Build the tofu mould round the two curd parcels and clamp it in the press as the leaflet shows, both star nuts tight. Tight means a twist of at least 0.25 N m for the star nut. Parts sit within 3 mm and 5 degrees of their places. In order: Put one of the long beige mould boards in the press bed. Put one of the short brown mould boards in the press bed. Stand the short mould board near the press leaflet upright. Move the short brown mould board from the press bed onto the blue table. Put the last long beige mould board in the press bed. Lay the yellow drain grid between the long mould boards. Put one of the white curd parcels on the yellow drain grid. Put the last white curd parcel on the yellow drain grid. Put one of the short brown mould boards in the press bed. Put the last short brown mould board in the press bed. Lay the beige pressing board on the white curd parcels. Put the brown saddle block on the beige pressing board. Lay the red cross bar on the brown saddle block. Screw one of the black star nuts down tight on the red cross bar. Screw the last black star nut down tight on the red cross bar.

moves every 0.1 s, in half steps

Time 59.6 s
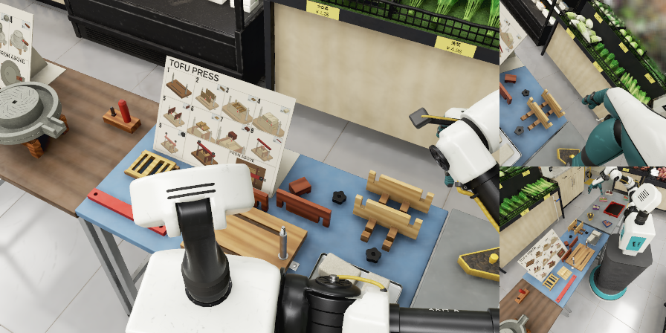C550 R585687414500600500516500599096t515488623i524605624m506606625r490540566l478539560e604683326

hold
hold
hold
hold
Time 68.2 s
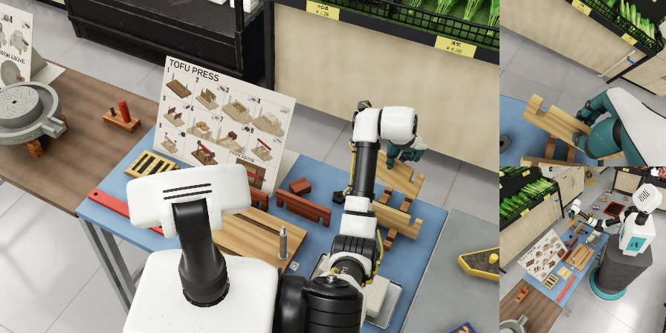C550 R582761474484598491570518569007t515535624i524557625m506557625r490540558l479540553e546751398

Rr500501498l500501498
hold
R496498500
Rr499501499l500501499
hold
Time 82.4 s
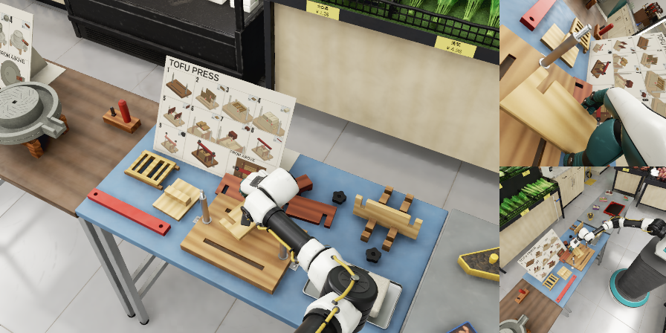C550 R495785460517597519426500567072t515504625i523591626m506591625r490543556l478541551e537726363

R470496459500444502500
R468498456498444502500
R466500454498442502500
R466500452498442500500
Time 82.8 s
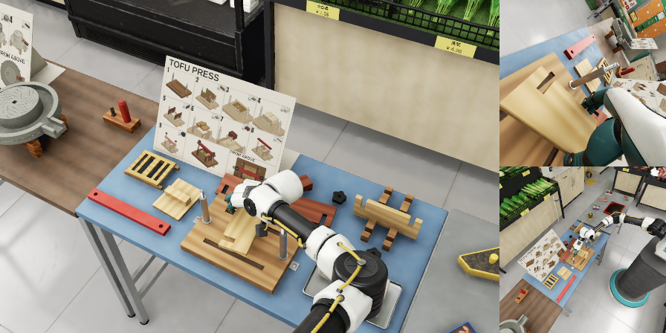C550 R488785452508597524405500532072t515504625i523591626m506591625r490543556l478541551e540717365

R466500452498442500500
R464502452498442500500
R464506452498442502500
R464508454498442502500
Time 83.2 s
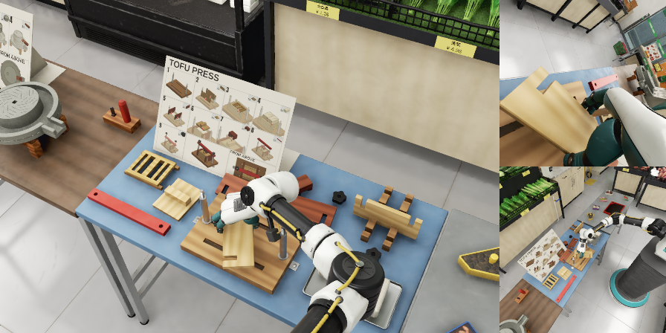C550 R481785443498597525400500491072t515504625i523591626m506591625r490543556l478541551e538720365

R466510456498442500500
R468512458498442500500
R470512463500444500500
R473514469500444498500
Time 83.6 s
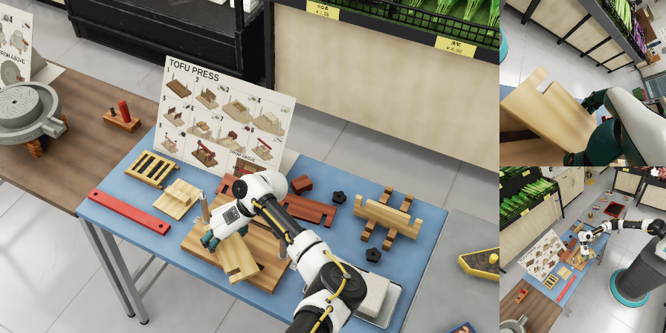C550 R473788434488597522413500451072t515504625i523591626m506591625r490543556l478541551e530731366

R475516473498444498500
R477516477498444498500
R483516483500448498500
R488514489500458498500
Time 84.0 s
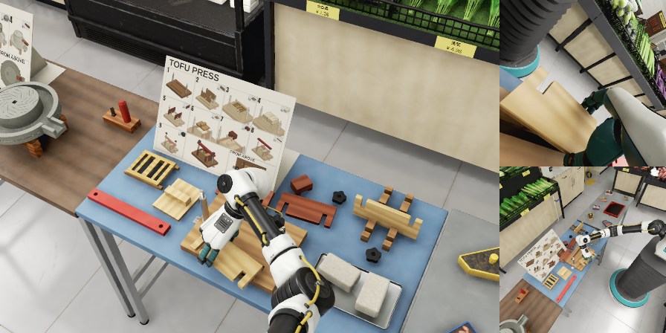C550 R469791429481597515438500421072t515504625i523591626m506591625r490543556l478541551e515739369

R492512492498468498500
R498508496498482498500
R500502498500494500500
R500500498
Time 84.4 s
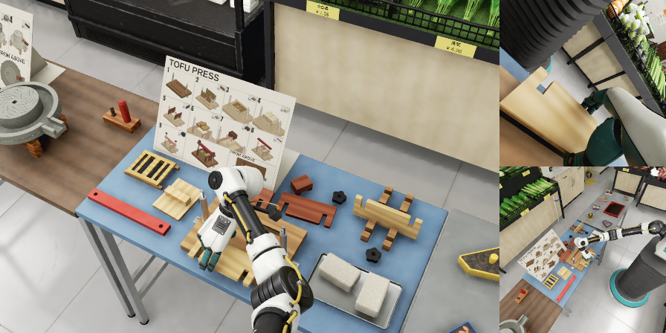C550 R468793429479597511451500413072t515504625i523591626m506591625r490543556l478541551e507741371

hold
Rt500532497i500486500
hold
R500502498498500498500
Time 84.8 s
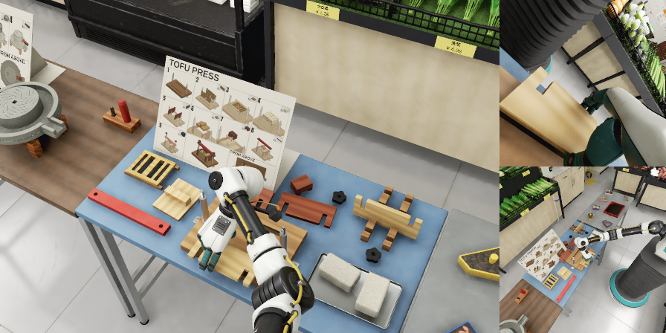C550 R468793429479597512451500413072t515504625i524591626m507591625r490543556l478541551e507741371

R502508498496500496500
R502512498
R502514498
R500514498500500498500t503533497
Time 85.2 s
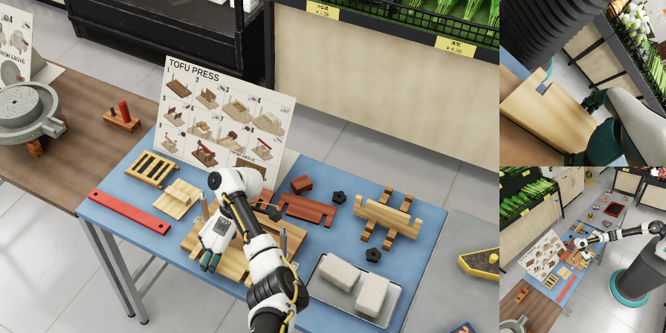C550 R468796429481598510451499413072t514504625i524591626m507591625r490543556l478541551e505741371

R500512498
R500508498
hold
hold
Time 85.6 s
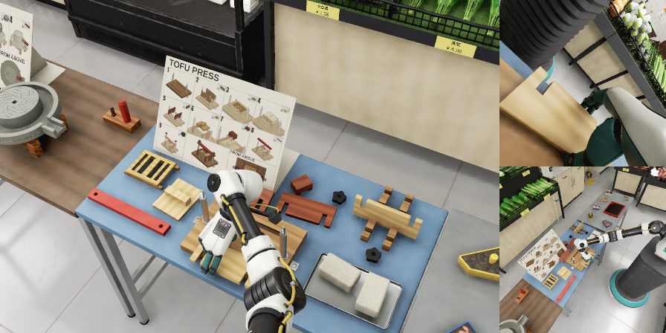C550 R469798429481598510451499413072t515504625i524591626m507591625r490543556l478541551e503742371

Rt502525498i499490500m499487499
Rt500508500i500497500m500496500
Rt500499500i500501500m500501500
R500500498t500497500i500503500m500503500
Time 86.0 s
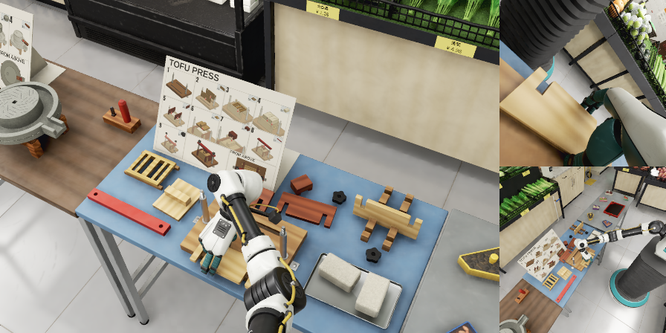C550 R469798429481598510451500413076t515502625i524592626m507592625r490543556l478541551e503742371

Rt500495500i500505500m500505500
Rt500491500i500509500m500509500r500498504l500499502
Ri500506500m500507500r500499503l500498505
Rt500496500m500504500r500498507l500499504
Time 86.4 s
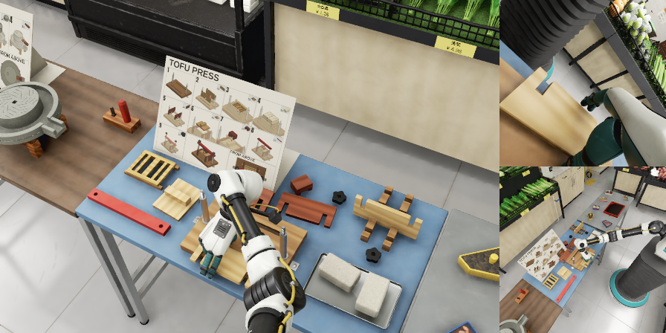C550 R469798429481598510451499413093t515493624i524601626m507601625r490542559l478540554e503742371

R498496498r500500504
R498480498500502500500r500499503l501500502
R494464498500508500500r500500502
R482464495500526500500l500500502
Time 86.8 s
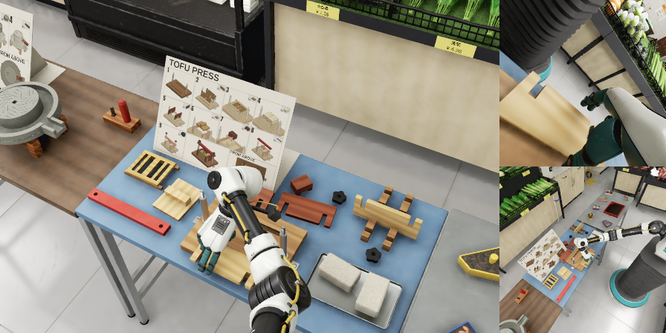C550 R468793429482598511447499415092t515493625i524600626m507601625r490541563l479540557e506741371

R466472492500542502500r500500502l500500502
R458474492500552502500r500500502
R456472492500556502500
R456474490498556502500r500499501l500500501
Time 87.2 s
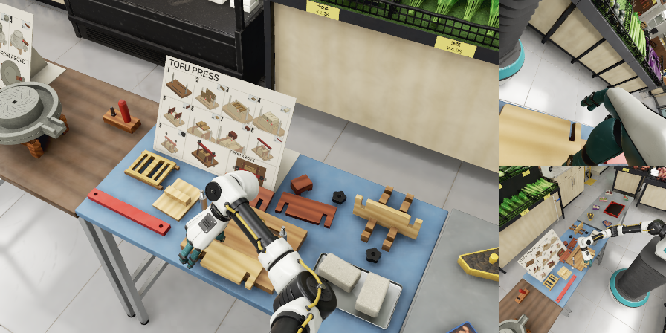C550 R460787428487598516420499440092t515493625i524600626m507601625r490541565l478540559e518740367

R460476490498556504500
R464478492498556504500
R466478492500556504500
R468482493500554506500
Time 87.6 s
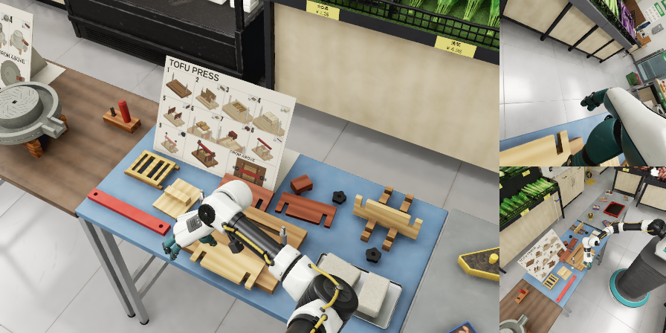C550 R453783426492598519403497476092t515493625i524600626m507601625r490540566l478540559e527737364

R472484493500554508500l501499500
R478488491500554508500
R484490491500554508500
R488494489500554510500
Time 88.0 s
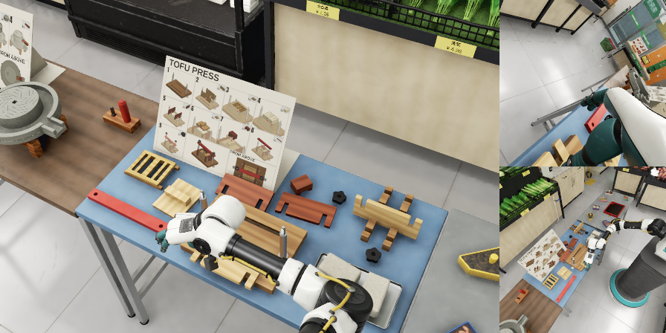C550 R449780425495598521401491515092t515493625i524600626m507601625r490540566l479539559e534735360

R492496492502554510500
R498498490504554510500
R504500490503554512500
R510504490505554514500
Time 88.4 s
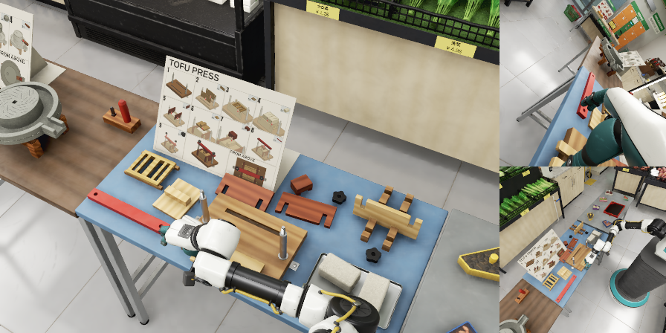C550 R449780423495597525415483550092t515493625i524600626m507601625r490540566l479539559e537739354

R515508489507554514500
R519512487511552515500
R521514485513552515500
R523516485517550515500
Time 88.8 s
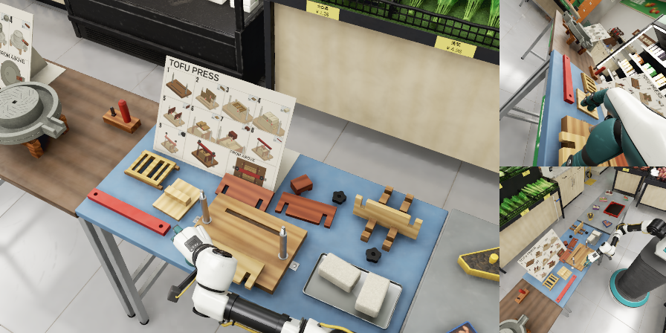C550 R453782421495594534442470576092t515493625i524600626m507601625r490540566l479539559e536751342

R525518483519550515500
R525522483521548513500
R525524483525548513500
R523526483528546511500
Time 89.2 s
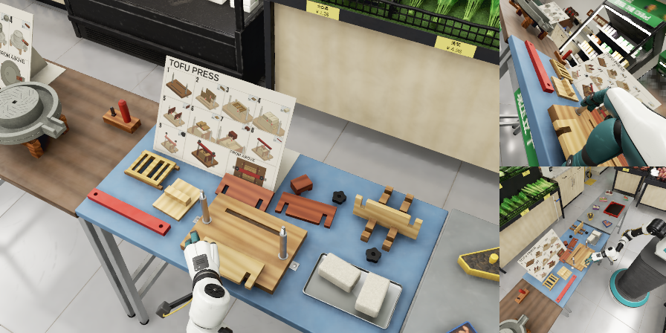C550 R458786419499588547470454584092t515493625i524600626m507601625r490540566l479539559e528765325

R519526481532544509500
R515526481534542508500
R511526480536540506500
R509524480540538502500
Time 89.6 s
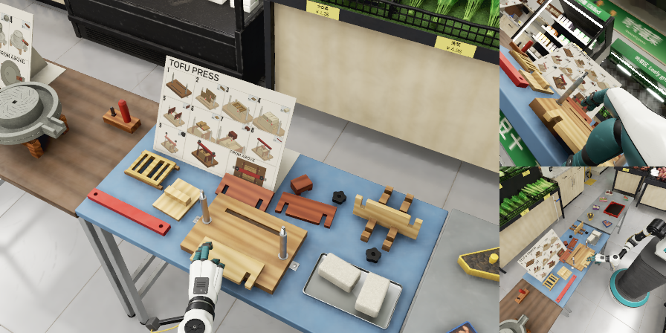C550 R463791415513573567502432573092t515493625i524600626m507601625r490540566l479539559e516773311

R507524480542538500500
R503522482542534498500
R501522484544532494500
R501522486545528490500
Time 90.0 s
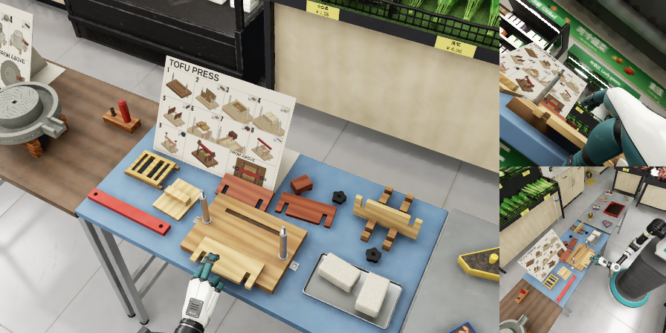C550 R465795412534548581514413546092t515493625i524600626m507601625r490540566l479539559e504777308

R499522486541526490500
R496518490534520492500
R496514492526516491500
R498506496514508495500
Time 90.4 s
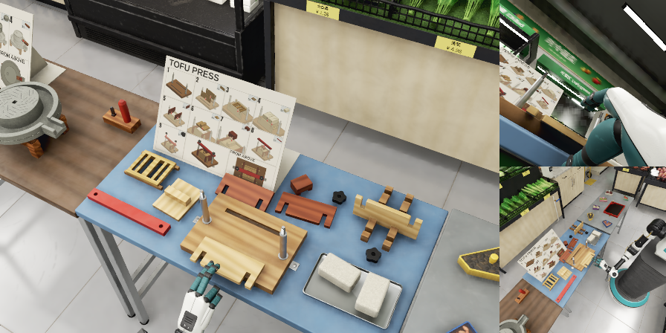C550 R465797410547527584513404523092t515493625i524600626m507601625r490540566l479539559e493777314

R500502498504504498500
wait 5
R498500500
hold
hold
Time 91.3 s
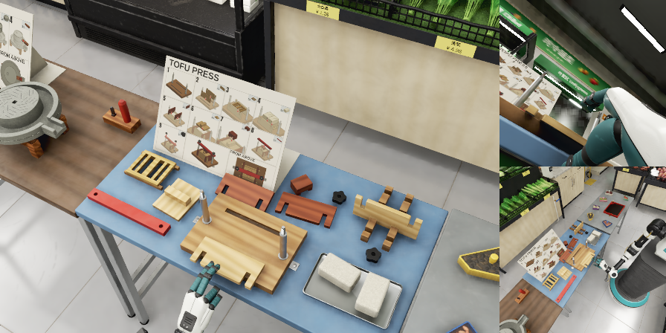C550 R465797410548526584513403523092t515493625i524600626m507601625r490540566l479539559e492777315

hold
Rt500510500i500489500m500488500
R498500498t500511500
Ri500491499m500488500
Rt500508499i500491499m500488500
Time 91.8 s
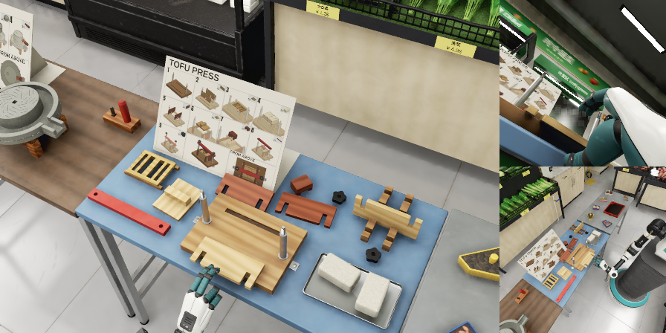C550 R465797410548526584513403523069t515504625i524589625m507588625r490540566l479539559e492777315

Rt500510500i500489500m500488500
Rt500511500i500488500m500488500
Rt500511500i500488500m500488500
Rt500510500i500488500m500493500
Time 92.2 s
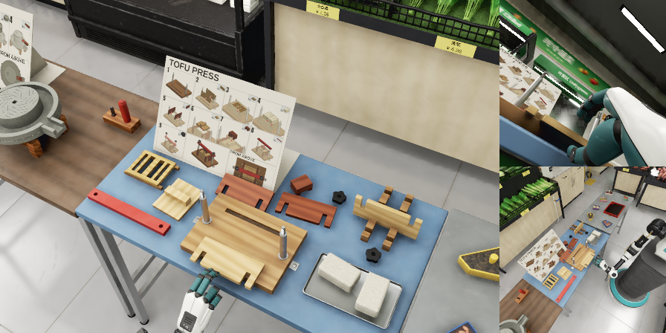C550 R465797410548526584513403523042t515517625i524574625m507573626r490540566l479539559e492777315

Rt500509500i500495500m500494500
Rt500501500m500499500
Rt501506498i499496499m500494498
Rt500504500i500498500m500498500
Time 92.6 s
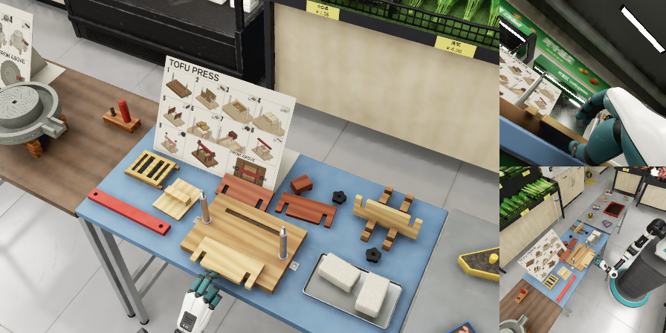C550 R465797410548526584513403523030t515523624i523568625m507568625r490540566l479539559e492777315

Rt501510498i499495499m499495499r500500499
Rt501519495i499492498m499492497r500500497l500500498
Rt500503500i500498500m500499500r500501500l500501500
Rt499494502i501503501m500504501r500500501l500500501
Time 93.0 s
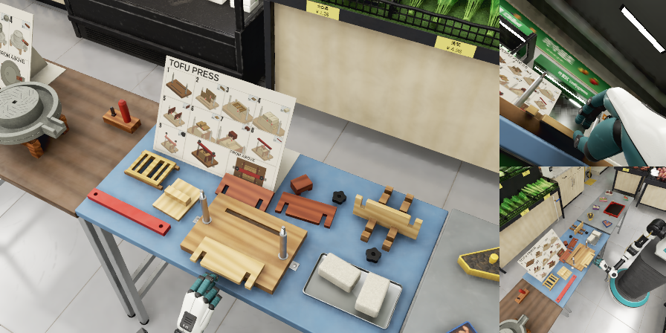C550 R465797410548526584513403523013t516535622i523563624m506563624r490540564l479539558e492777315

R504502506
R511508517500498500500
R517510529
R520508533
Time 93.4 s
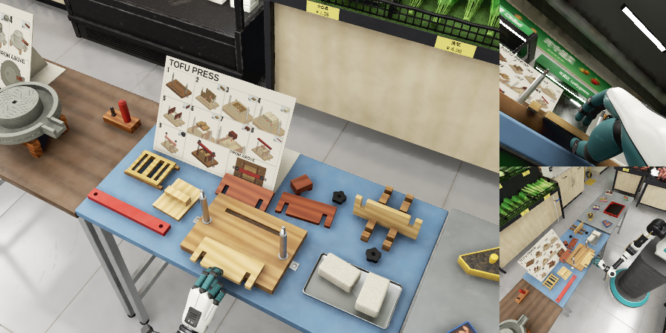C550 R467799414547526584513403523026t515526625i524568625m506568625r490540566l479539560e493777317

R519504531
R513502523
R505502512
hold
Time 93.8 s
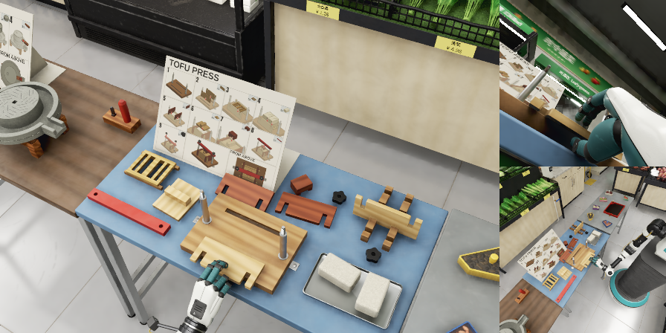C550 R470799419547526584513403523025t515528624i524568625m506568625r490540566l479539560e494776321

hold
R500502500t500497500
Rt501496500
Rt500505500i500495500m500496500
Rt500504500
Ri500495500m500496500
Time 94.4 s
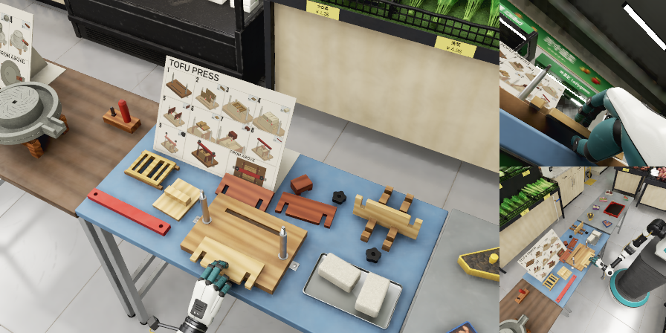C550 R470799419547527584513404523021t515530624i524565625m506566625r490540566l479539560e494776321

Rt500503500i500495500m500496500
Rt500503500i500495500m500496500
Ri500495500m500496500
Rt500503500i500499500m500496500
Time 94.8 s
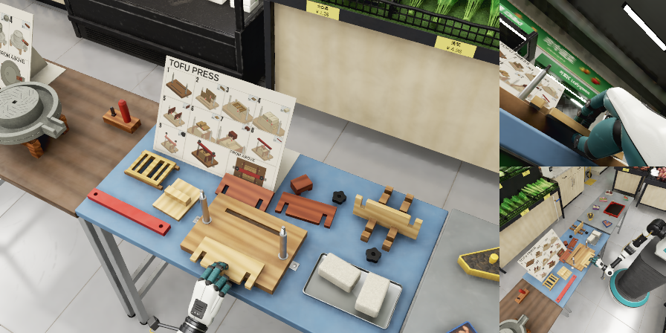C550 R470799419547526584513403523011t515534624i524560626m506560625r490540566l479539560e494776322

Rt500499500m500496500
R500490500494500504500t500501500i499497499m501500500
R502472502479500511500t501509497i499493498m500497498r500501499l500501499
R504458502469500517500t502518494i498490497m500494497r500500497l500500497
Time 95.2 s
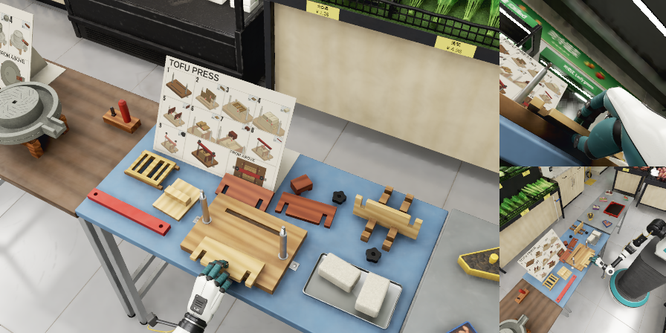C550 R471796420546537581518407532009t515534624i524558625m506559625r490540565l479539559e496776320

R502456502465500520500t502522492i498490497m499491496l501500497
R502460504467500520500i498489496r500500497l501500497
R504460508467500518500m499491496r500500497l501501497
R506462510465500518500i498488495
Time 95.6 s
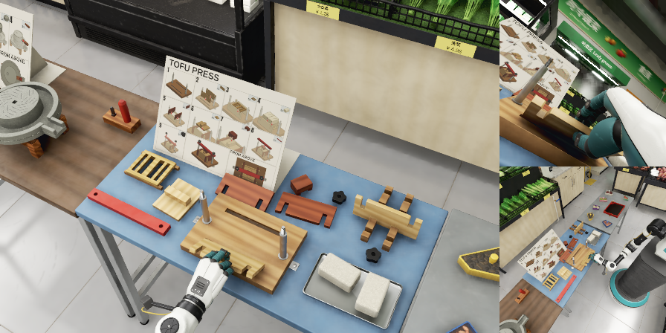C550 R472789421538562569531422554007t515536624i524558626m506559625r491540561l479540555e501776317

R505462512465500518500r500500497l500500498
R505462512467500518500r499500497l500500498
R505464512467500518500
R507466514465502518500
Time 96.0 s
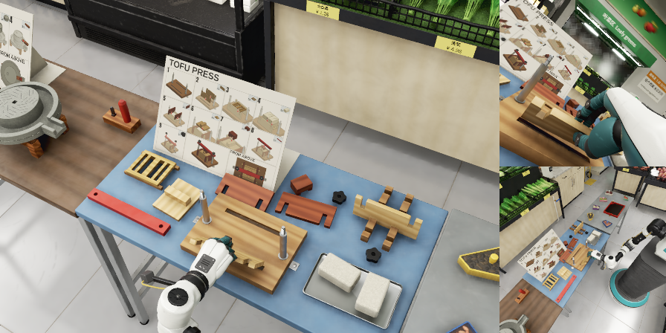C550 R473782423528582551540442571007t514536624i524557625m506559625r490540558l479540553e503775323

R509466516465502518500t503519493r500501498l500501498
R509468518465500520500
R509472518465500520500
R509474518465500518500
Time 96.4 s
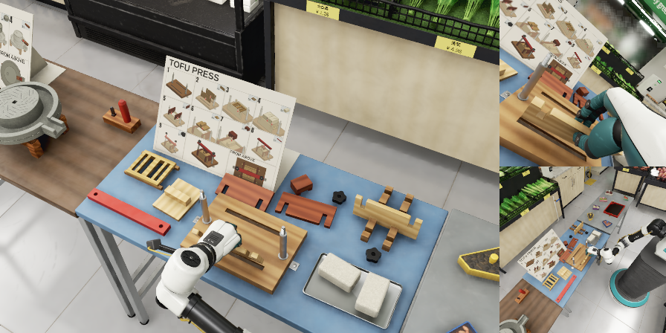C550 R474777426515595528547468583007t514536624i524557625m506559625r490541557l478541551e508769337

R511474521465500518500r500502499l500501499
R513476523465500518500
R515476523465500520500
R511482517473500515500
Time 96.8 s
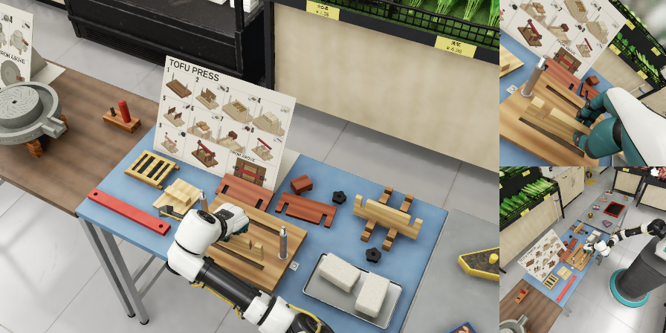C550 R477772430502600504549496587007t514536624i524557625m506559625r490542556l478542550e518755353

R506488506486500507500
R498498500
hold
hold
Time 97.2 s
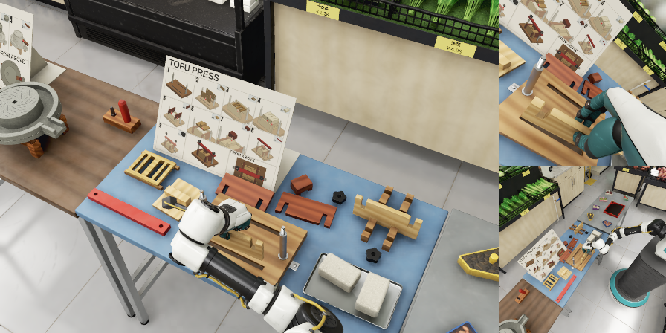C550 R477772430500600500549500587007t514536624i524557625m506559625r490542556l478542550e521751356

R505502512498502502500
R515506529494502506500
R528512553488504507500
R541518572485506511500
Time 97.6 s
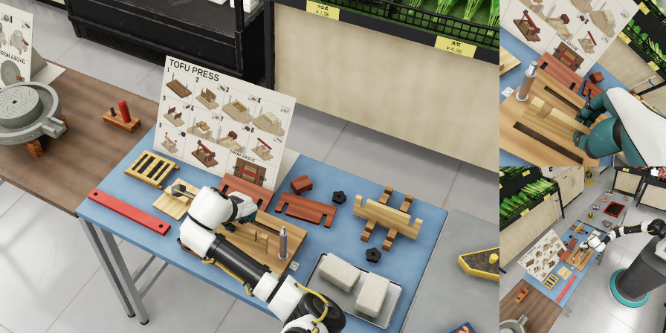C550 R481774438496600494551508586007t514536624i524557625m506559625r490542556l478542550e522747359

R548522586483508513500
R550520592481510515500
R542518582483508513500
R535518568487506511500
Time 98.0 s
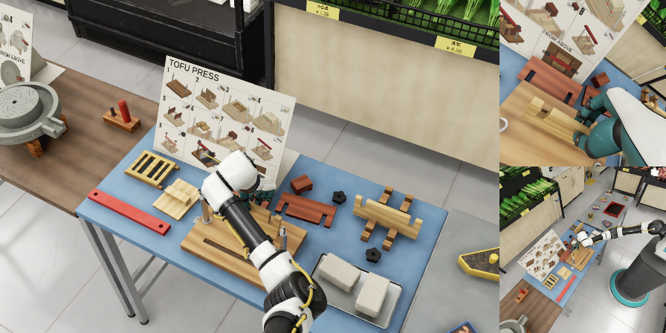C550 R490777454486597482554522581007t514536624i524557625m506559625r490542556l478542550e513742368

R524518543492504508500
R513516525
hold
R500504500
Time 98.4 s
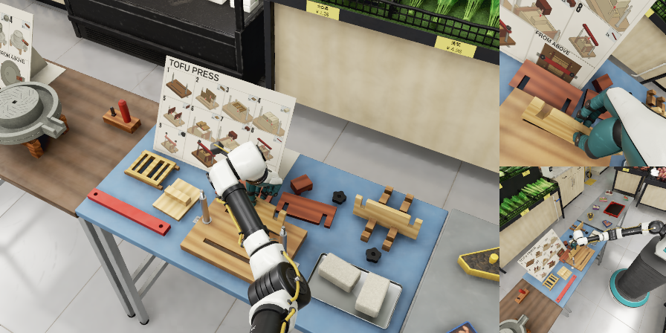C550 R493780461482596479554528579007t514536624i524557625m506559625r490542556l478542550e506739372

hold
Rt504519493m500490495
R500498498500502500500
R502504498
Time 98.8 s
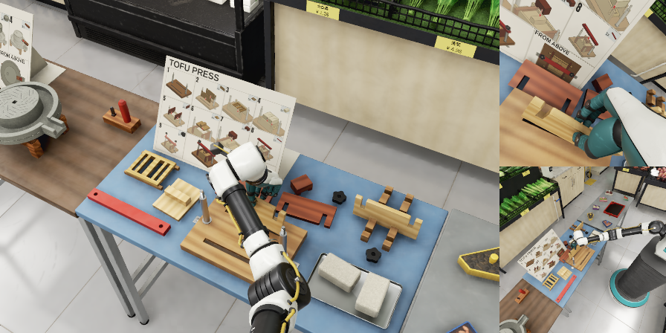C550 R493781461482596479555528579007t515536624i524557625m506558625r490542556l478542550e506739372

R502508498498502500500
R502512498
R500510500
R500506498500496500500
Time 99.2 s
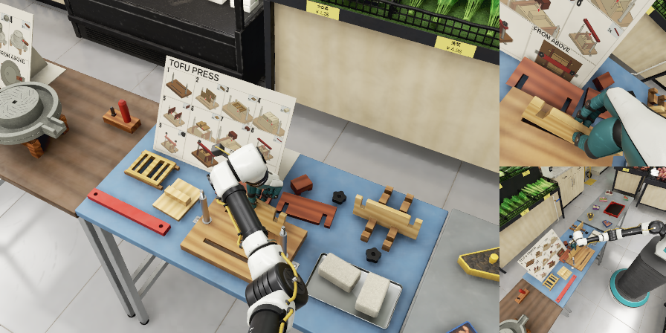C550 R493783461482596478555528578007t515536624i524557625m506558625r490542556l478542550e504740372

R500502496502494500500
R500500494504492498500
R498502492508494494500
R497504488512496491500
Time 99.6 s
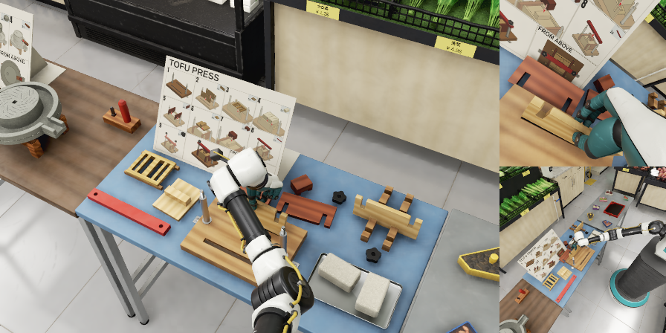C550 R493784460486597481552524582007t515536624i524557625m506558625r490542556l478542550e507741371

R495506484517500489500
R495506484515502487500
R493508488511502486500
R488508491509502488500
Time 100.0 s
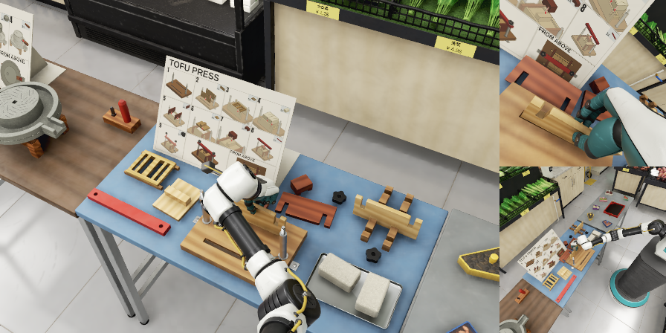C550 R493785458495599491554511583007t515536624i524557625m506558625r490542556l478542550e510746366

R488508493509502488500
R492504494508502490500
R494504496
R496504498502500498500
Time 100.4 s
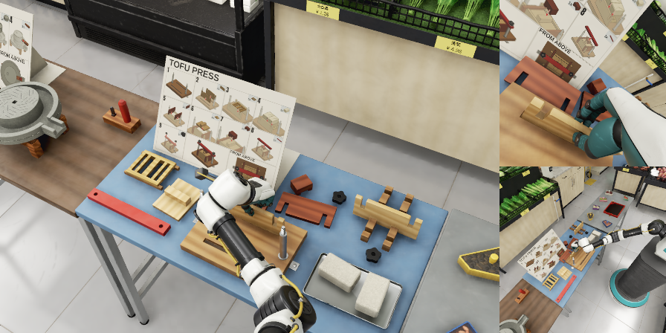C550 R491786457500600495556504583007t515536624i524557625m506558625r490542556l478542550e508749364

hold
hold
R498500498
hold
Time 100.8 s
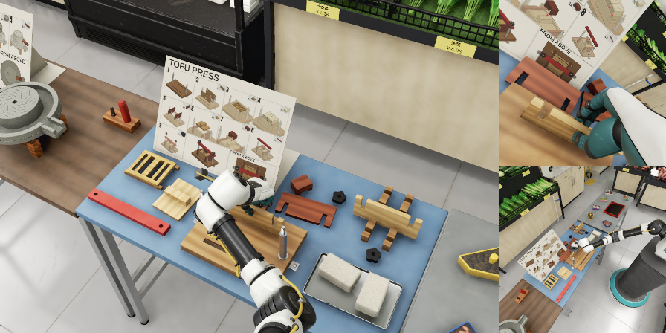C550 R491786457500600496556504583007t515536624i524557625m506558625r490542556l478542550e508749364

R500500500
hold
R498498498
hold
